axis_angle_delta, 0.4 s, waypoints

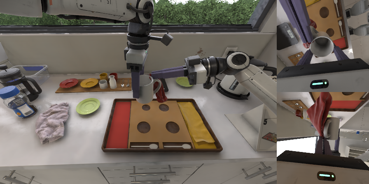R 532 -90 245, 24 93 -27, -97 26 3, 3. L 512 -24 197, 2 0 -100, -97 25 -2, 78. Base. Head -3 39. Camera 156 -5 465, 78 -4 -63, -5 -100 0

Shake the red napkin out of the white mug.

right position: 1.0 -0.4 0.2; rotation: 0.04 -0.45 -0.89 4.3; gripper: 0.0
left position: -1.3 -0.2 -0.2; rotation: 0.03 0.24 -0.97 3.6; gripper: 6.7
base: 0.0 0.0 0.0
